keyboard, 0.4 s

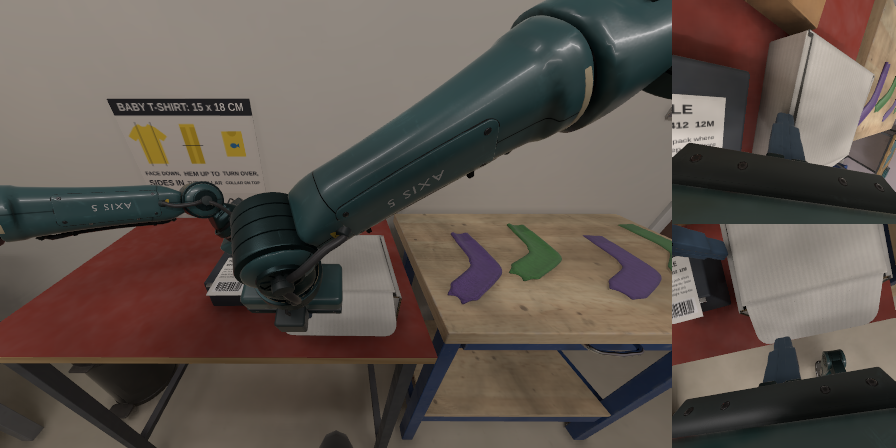R -48 297 227, 1 92 39, 100 0 -1, 0. L -122 337 397, 55 81 20, 83 -55 -3, 0. Base. Head 0 32. Camera 430, 0 52 85, 100 0 0

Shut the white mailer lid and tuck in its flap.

R> a1 f50 s17 k4 z2
